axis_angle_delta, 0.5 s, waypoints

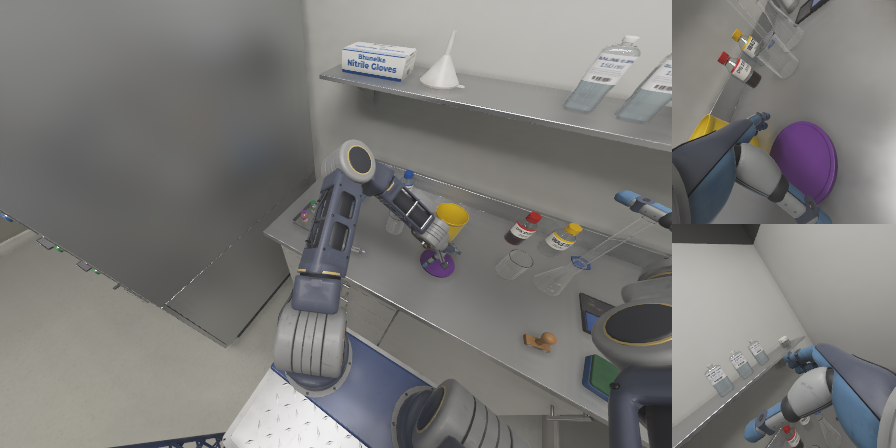R 501 -203 564, 94 32 -6, 33 -94 12, 81, tips 13 -10 103, 18 89 104, 3 90 105, -11 90 102. L 689 -50 41, -6 4 -100, -80 59 7, 81, tips 15 24 98, 22 -121 81, 3 -123 91, -15 -121 82. Camera 128 41 744, 56 34 -76, 52 -85 0

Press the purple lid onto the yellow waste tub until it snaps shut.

right position: 0.0 0.0 0.0; rotation: -0.27 -0.96 0.11 0.1
left position: 0.0 0.1 -0.7; thumb: 0.0 0.2 -0.1; index: 0.0 0.0 0.1; middle: 0.0 0.0 0.0
